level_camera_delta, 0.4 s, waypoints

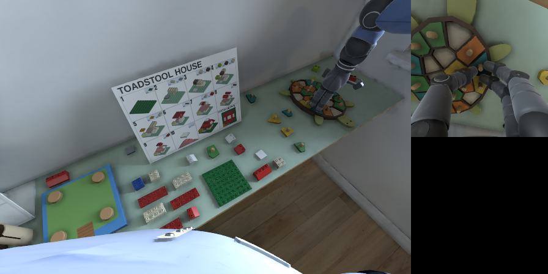R 492 566 572, 0 100 -1, -73 0 -69, 6, tips 0 -15 177, 15 18 179, -15 9 176. Base. Camera 613, 0 82 58, 100 1 0

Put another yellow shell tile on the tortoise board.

R500500500500500500512t500495499i500502499m500510501 B500500500
